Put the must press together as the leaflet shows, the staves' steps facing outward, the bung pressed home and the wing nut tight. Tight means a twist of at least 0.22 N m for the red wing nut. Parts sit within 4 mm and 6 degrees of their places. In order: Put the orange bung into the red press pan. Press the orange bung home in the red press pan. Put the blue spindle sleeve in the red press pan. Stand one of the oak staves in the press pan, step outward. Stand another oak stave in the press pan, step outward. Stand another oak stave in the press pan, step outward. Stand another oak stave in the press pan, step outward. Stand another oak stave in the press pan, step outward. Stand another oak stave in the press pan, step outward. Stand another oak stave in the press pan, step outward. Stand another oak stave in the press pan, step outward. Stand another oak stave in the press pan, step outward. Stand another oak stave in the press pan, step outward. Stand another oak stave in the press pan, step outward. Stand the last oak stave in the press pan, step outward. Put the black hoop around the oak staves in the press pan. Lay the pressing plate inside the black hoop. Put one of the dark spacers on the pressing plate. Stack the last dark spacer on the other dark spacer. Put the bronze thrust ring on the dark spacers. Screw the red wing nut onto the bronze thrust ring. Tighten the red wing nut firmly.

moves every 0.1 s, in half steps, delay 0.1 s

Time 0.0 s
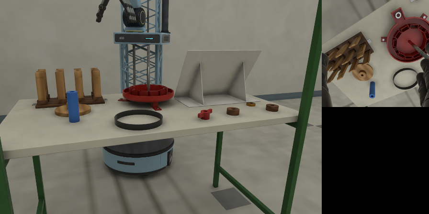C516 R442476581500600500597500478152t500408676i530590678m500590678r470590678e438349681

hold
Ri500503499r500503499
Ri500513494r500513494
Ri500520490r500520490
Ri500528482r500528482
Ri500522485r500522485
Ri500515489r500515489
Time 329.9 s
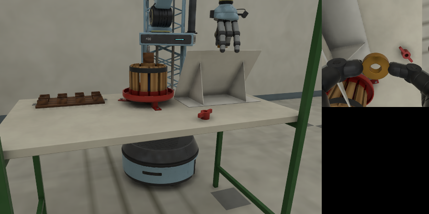C516 R566506530500600500516500401037t500469658i530594677m500529659r470595676e522372612

R391450504500426500500
R389460510501424502500
R390470517503426501500
R391480521503426501500e420480528
R391488528500426500500
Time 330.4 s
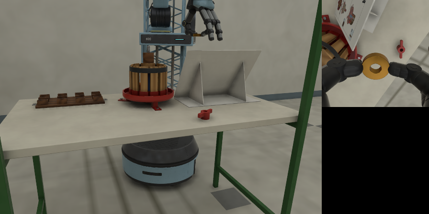C516 R539496532500600500573500431037t500469658i530594677m500529659r470595676e501363619

R390496534500426500500
R393506541500426500500
R393516546501426502500
R394524550501426502500
R396530556500426500500
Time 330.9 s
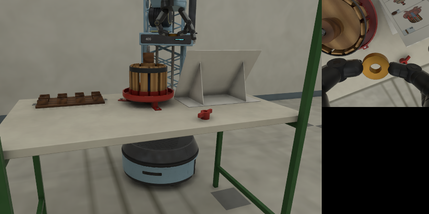C516 R512497542500600500599500490037t500469658i530594677m500529659r470595676e483359628

R406534557502434499500
R423532547501448502500
R451522531501466502500
R480510513500484500500
hold
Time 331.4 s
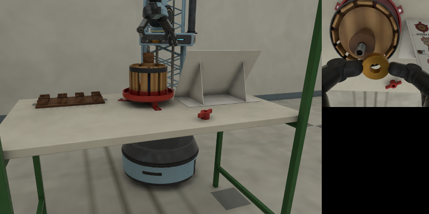C516 R493505553500600500594500535037t500469658i530594677m500529659r470595676e471357635

hold
R479502502499500503500
R459506504499500506500
R458510502
R476512500
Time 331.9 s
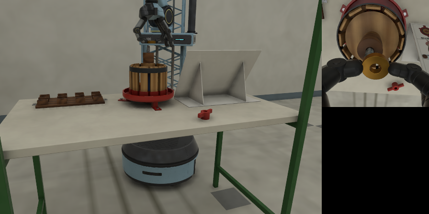C516 R487506553498600500593502536037t500469658i530594677m500529659r470595676e470357636

R490516500
R497520502
R499530503
R500536500
R500538500
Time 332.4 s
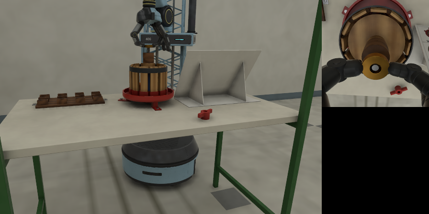C516 R485511553498600500593502536037t500469658i530594677m500529659r470595676e468359633

R500532500
R500520500498500501500
R500506500
hold
hold
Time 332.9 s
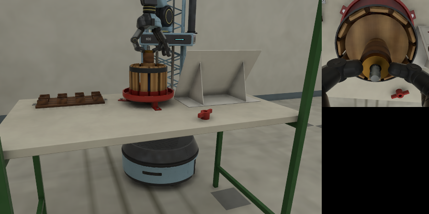C516 R485517553497600499593503536037t500469657i530594677m500529659r470595676e467362629

R500502500t500511495i500501499m500481493
Rt500505504i500505497m500489502r500505498
Rt500488517i500515492m500510518r500515492
Rt500457522i500523487m500542522r500520489
Rt500443515i500517489m500559516r500519488
Rt500450505i500515488m500557511r500514489
Rt500473497i500510491r500507494
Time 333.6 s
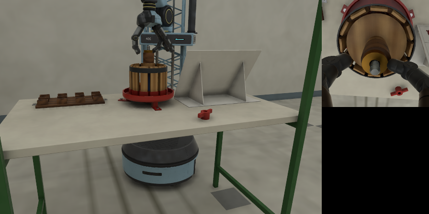C516 R485513553498600499593502536071t500437680i530614665m500531673r470614666e467360631

Rt500488496m500558501r500505496
Rt500496498i500503498
R499488503t500500499i500502499m500505497r500507493
R498462501t500504500m500494500
R500442490500502500500t500507500m500489500
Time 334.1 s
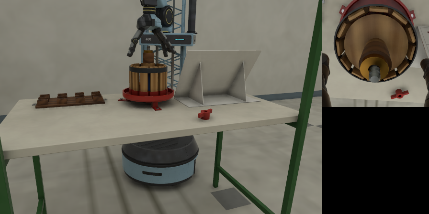C516 R485517553498600499593502536152t500409676i530624657m500590678r470621660e467362629

R505440461500510500500t500509499m500488500
R510462426502520499500t500510499m500489499
R519510393502528499500t500509500m500490500
R526548381501534497500t500508500m500490500
R535570384501536497500t500507500m500489500
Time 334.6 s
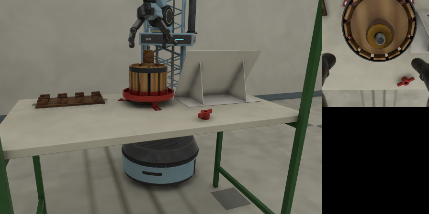C516 R487507540498600500597502524127t500421676i530625657m500572678r470619662e469363626

R543572386499538498500t500507499m500488500
R558576393499538498500t500507499m500488500
R568576401497540499500t500508500m500489500
R577578411497540499500t500509500m500489500
R587578419496540498500t500509500m500488500
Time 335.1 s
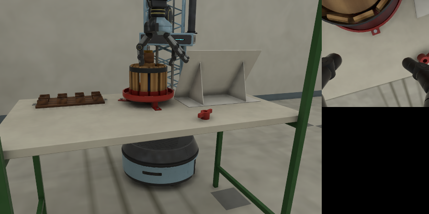C516 R499525513500600502600500491101t500431676i530625657m500555678r470619662e475384599

R598578431496540498500t500510500m500488500
R604576439496538498500t500510500m500490500
R612574451496538498500t500510500m500495500
R614572458496536498500t500509500m500496500
R618568471496534498500t500509500m500498500
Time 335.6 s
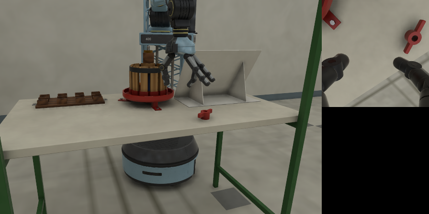C516 R524544496502600500591498458073t500444676i530625657m500541678r470619662e493404582

R614564478496532498500t500510500
R588556486497524499500t500501500m500498500
R556548493497516499500t500506499i500498502m500489498r500504497
R525528498t500501500i500499500m500499500r500505495
R507512500t500505500m500502500
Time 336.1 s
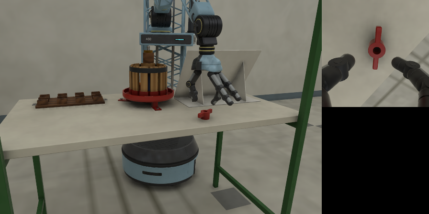C516 R548558491503600499578497438060t500453676i530625657m500536678r470620662e511418576

Rt500502500m500502500r500503497
Rt500504500i500505496m500503500
Ri500505496
R500512500
R497536499i500503497
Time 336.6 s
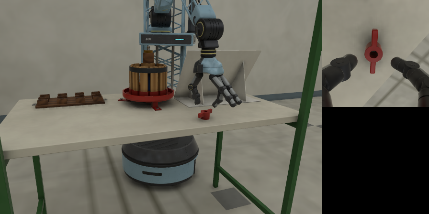C516 R549560491503600498578496437056t500458676i530622659m500537678r470625657e512419576

R497556499t500503500m500497500
R497556499t500505500m500496500
R498540501t500508500m500492500
Rt500510500m500491500
R500504500t500501500m500499500
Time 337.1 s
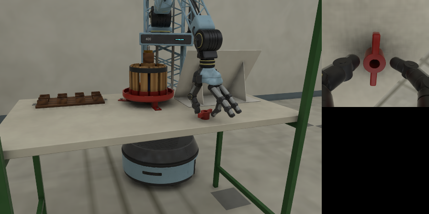C516 R548571490503600498578497437048t500462676i530625657m500534678r470625657e512426573

Rt500506499i500497502m500493499r500498502
Rt500501500i500500501m500500501r500501500
Rt500505500m500496501
Rt500501500m500499500
Rt500507498i500497503m500489497r500497502
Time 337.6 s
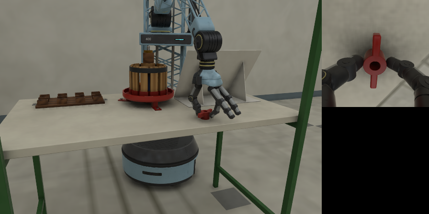C516 R548571490503600498578496437037t500468676i530624657m500528678r470625657e512427573

Rt500513496i500493506m500480493r500494505
Rt500517494i500493506m500475490r500491507
R500496500i500492506m500477491r500492506
R500492500t500518495i500492506m500475491r500495504
R500476500i500492506r500498501
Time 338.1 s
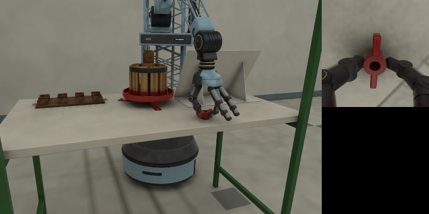C516 R548571490503600498578496437032t500470675i530617663m500526677r470611668e512427573

R500450500t500517495i500492505
R496416501i500492505
R489388505500498500500i500492505r500502498
R470378513500492500500i500492505
R443386527500486500500i500493504
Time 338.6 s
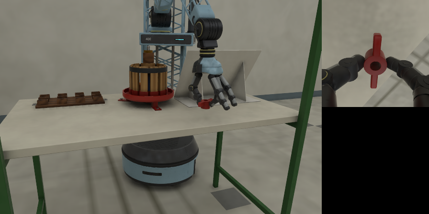C516 R547557491503600497578496438032t500471675i530605671m500526678r470603673e511416577

R418406539502480499500
R403420549502476499500
R400430559503474501500
R402432566503474501500
R408430575503472501500i500498500
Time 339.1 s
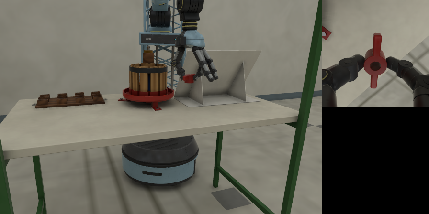C516 R528534500504600497588495452032t500471675i530599675m500526678r470602674e495394589

R413430578503472501500
R419430587503472501500i500498501
R427430591503472501500i500498501r500506496
R432430595502472499500
R437432599502472499500
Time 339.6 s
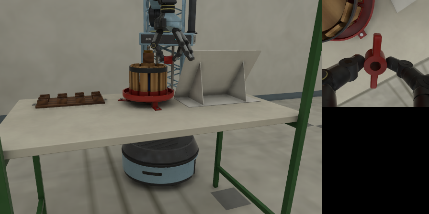C516 R508517520504600498597496475032t500471675i530596676m500526678r470602674e480374608

R443434601503474501500
R452436603503474501500
R461444592503478501500
R471458571503484501500
R483474543503490501500
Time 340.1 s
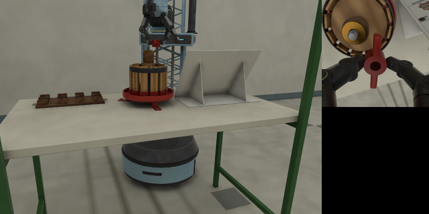C516 R494501545504600499600496497032t500471675i530595676m500526678r470603674e473358633

R494488519
hold
hold
hold
R478502510
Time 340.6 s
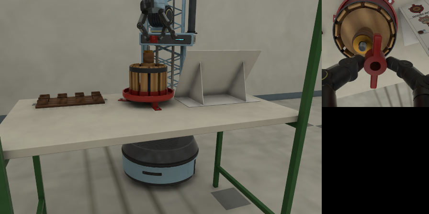C516 R492498550504600500600496501032t500471675i530595676m500526678r470603673e474355638

R459506518499500503500
R461512517
R481516511
R497522502
R500520500
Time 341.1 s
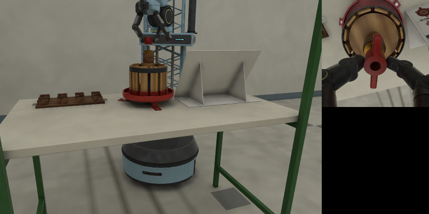C516 R486500553503600500600497501032t500471675i530595676m500526678r470603673e472355639

R500512500
R499504503501504502500
R499504503501524502500
R501504502500548500500
R501504502500574500500
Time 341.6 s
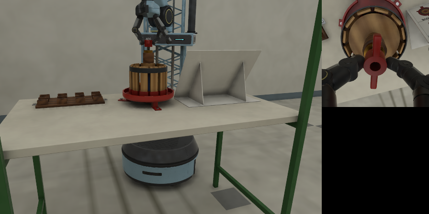C516 R485503553502600500600498496031t500471675i530595676m500526678r470603673e472356638

R501504502500590500500
R501504502501598502500
R501504502501598502500
R501504502501598502500
R501502502500596500500
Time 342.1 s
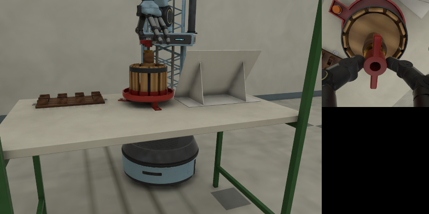C516 R486503553502600498571498429031t500471675i530595676m500526677r470603673e480354638

R501502502500596500500
R501502502501596502500
R501502502501596502500
R501502502501596502500
R501502502500596500500
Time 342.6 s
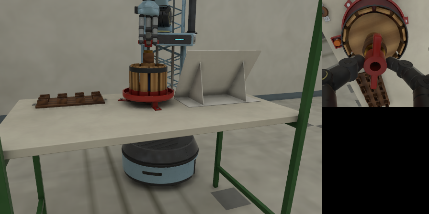C516 R486503553500600497495497400031t500471675i530595676m500526678r470603673e488353637

R503502501500596500500e522502493
R501502502500596500500
R500502500502596499500
R500502500503596501500
R500502500501594502500
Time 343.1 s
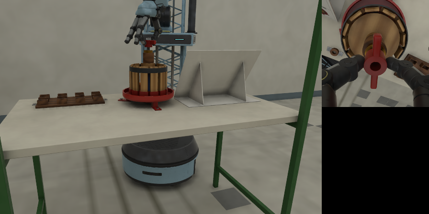C516 R486503553498600498422498437031t500471675i530595676m500526678r470603673e494353636

R500502500501584502500
R500500500500568500500
R500496500500540500500
R501490502500516500500
R500488500
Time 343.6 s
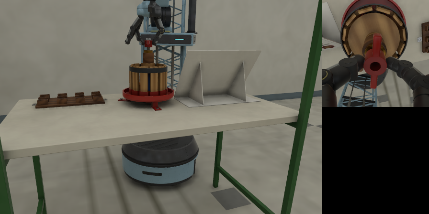C516 R486503552498600500400498497032t500471675i530595676m500526678r470603673e500354635

R500490500
hold
hold
R499492503498500501500t500510497m500484495r500503498
R496492505499500503500t500502499m500497499r500501500
R495492503t500499500m500501500
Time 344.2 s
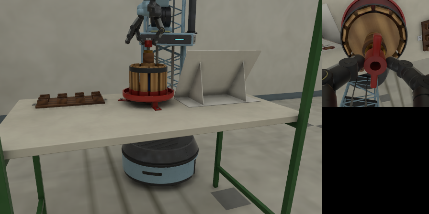C516 R486503553497600500400497498032t500471676i530595676m500526678r470603674e500354635

R493494500
R490498492m500501500
R490500485500498500500t500501500m500502500
R484500472500488500500t500499499i500504498m500505500r500501499
R477500462500478500500t500495499i500515492m500508500r500511493
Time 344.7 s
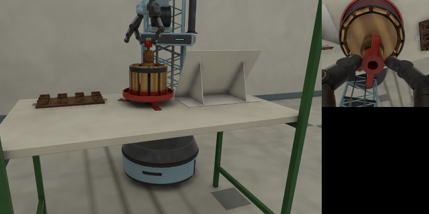C516 R484502552496600500400496497038t500466677i530595676m500528678r470603673e500354635

R471502454500472500500t500491499i500517491m500510500r500513491
R467502452500470500500t500489499i500516490m500512500r500516488
R459502458500468500500t500486499i500516489m500512500
R450502466500468500500i500513490m500512500r500509493
R447502483497470499500t500491500m500511500r500509492
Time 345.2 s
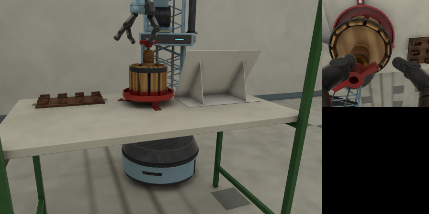C516 R477502541496600500403496475064t500454676i530615665m500542678r470616664e496358628

R448500499497470499500t500496501i500503497r500505496
R456500518499470498500i500503497r500504496
R465500531500470500500i500504496
R482502541500470500500t500501500
R500500546500470500500
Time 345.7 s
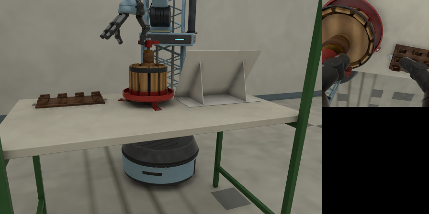C516 R466502541497600498413496450083t500445676i530621660m500552678r470624658e488358628

R520500547500470500500
R534500542500470500500i500505496
R550500531500470500500
R560500520500470500500
R567500503500470500500t500499500i500501499
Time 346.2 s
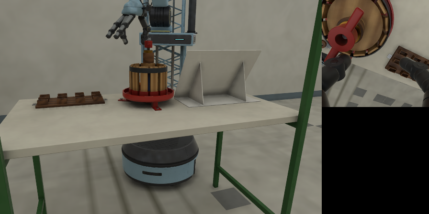C516 R471502552497600497430496429082t500447676i530624658m500552678r470625657e488354636

R570500486500470500500
R566502469502470499500t500498500
R556502455502470499500
R543502442500470500500
R529500436500470500500
